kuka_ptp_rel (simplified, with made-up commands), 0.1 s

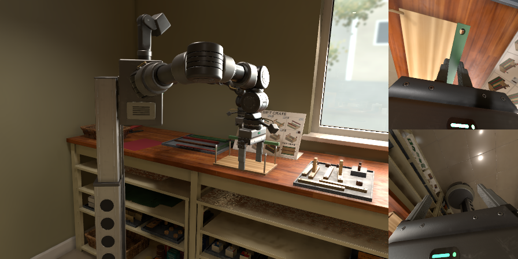R joints 116 64 -121 114 -79 7 2, 436 -454 209, 0 0 -100, -70 -71 0, 110. L joints 97 26 -113 80 -71 9 107, 593 252 141, 0 0 -100, 62 79 0, 21. Torso joints 880. Base. Camera 131 -1433 515, 11 98 -19, 99 -10 3

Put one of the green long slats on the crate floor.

R: PTP_REL {A1 0.02, A2 -0.01, A3 0.01, A4 0.06, A5 -0.02, A6 0.00, A7 0.07}
L: PTP_REL {A1 -0.03, A2 0.26, A3 0.01, A4 -0.01, A5 0.00, A6 -0.04, A7 -0.02}
L: GRIP(0.1)
